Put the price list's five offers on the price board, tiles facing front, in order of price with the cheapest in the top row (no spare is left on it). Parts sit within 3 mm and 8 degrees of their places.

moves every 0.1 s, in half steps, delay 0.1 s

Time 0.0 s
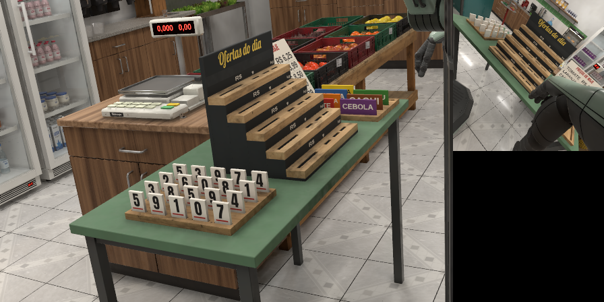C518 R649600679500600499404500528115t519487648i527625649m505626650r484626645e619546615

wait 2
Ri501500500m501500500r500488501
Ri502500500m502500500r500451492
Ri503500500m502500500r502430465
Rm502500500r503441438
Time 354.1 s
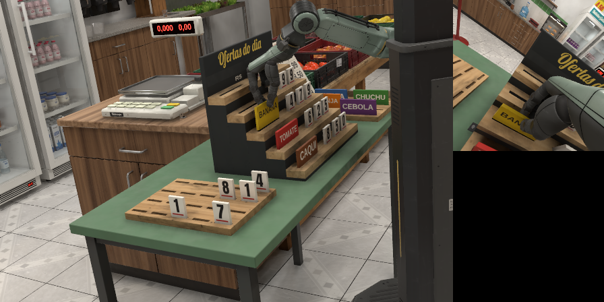C518 R513600655495600499419497559003t519544649i531564650m508567649r487552567e623571655

hold
R502500502500500498500
hold
R502502500t503515495i497489495m500495498
R500504500
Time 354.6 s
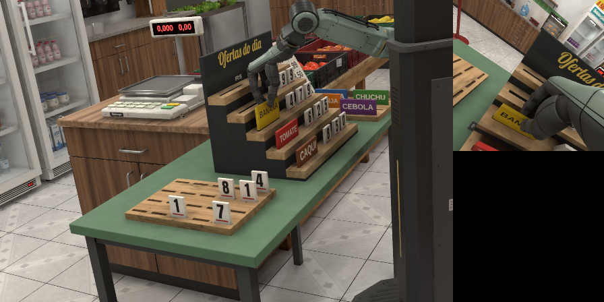C518 R514600656496600499419497559003t519543649i531564650m508567650r487552567e623571655

R500506500
R500506500
R500508500
R500506500
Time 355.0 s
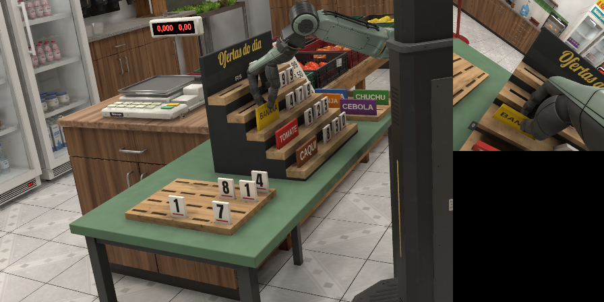C518 R514602656496600499419497559003t519543649i530564650m508567650r487552567e623571656

R500504500
hold
hold
hold
hold
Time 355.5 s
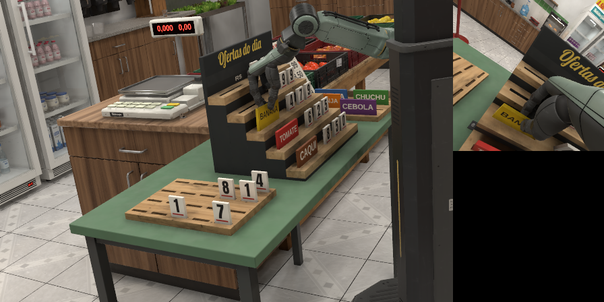C518 R514602656496600499419497559003t518543649i530564650m508567650r487552567e624571656

R500498500
hold
R502498502
hold
hold
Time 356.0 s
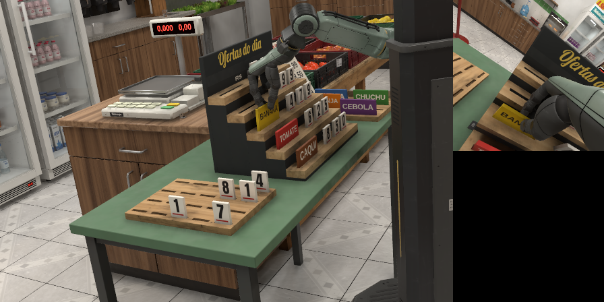C518 R514602656496600499419497559003t519543649i530564650m508567650r487552567e624571656

hold
R500500500502500498500
R498502500
R496502498504500496500
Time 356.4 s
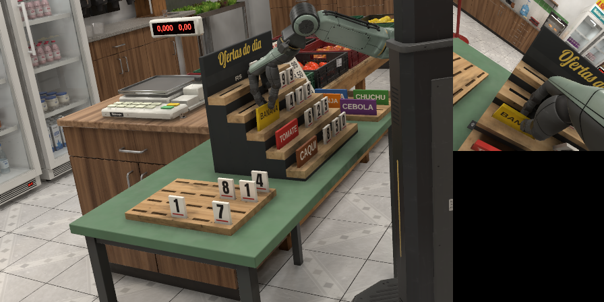C518 R514602656497600500419498559003t519543649i530564650m508567650r487552567e623571655

R496502498504500496500
R498502498502500496500
hold
R500500500
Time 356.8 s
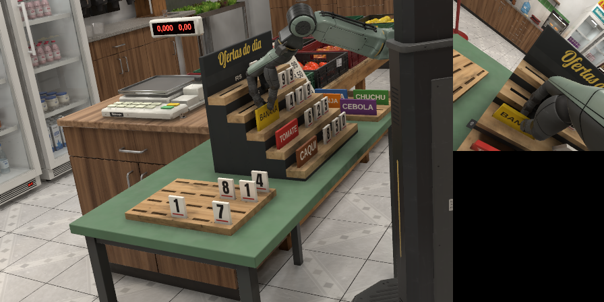C518 R513602656500600502419499559003t519543649i530564650m508567650r487552567e621571655

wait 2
Rt502508498i499495498m500497499
Rt499500500i500499500m500499500
Rt500499500i500501500m500501500
hold
Rt500500499i500501500m500501500
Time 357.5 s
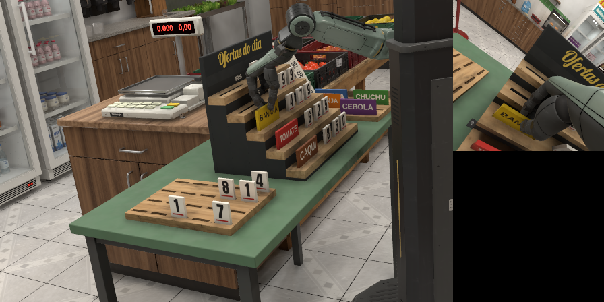C518 R513602656500600502419499559006t518541649i530565650m508568650r487552567e621571655

Rt500499500i500501500m500502500
Rt500497500i500503500m500503500
hold
Rt501500500i500504500r500498504
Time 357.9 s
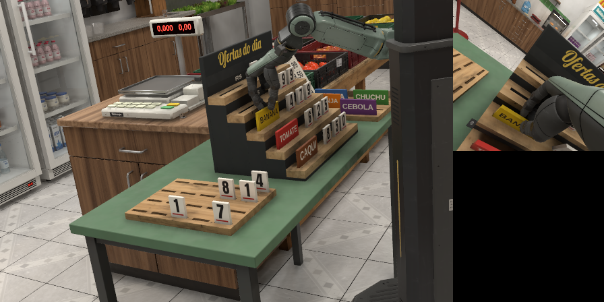C518 R513602656500600502419499559010t518540649i530567650m508570650r487552567e621571655

Rm500501500
R500498500m500501500
R500496500
R500492500r500499502
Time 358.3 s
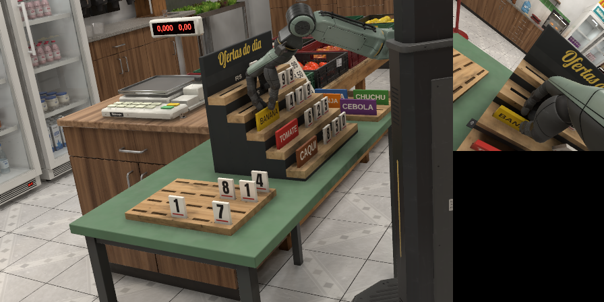C518 R513602656500600502419499559012t519540649i530571650m508571650r487550571e621571655

R502486498t500501500r500499505
R502480498r500499506
R500478498r500499506
R500484500
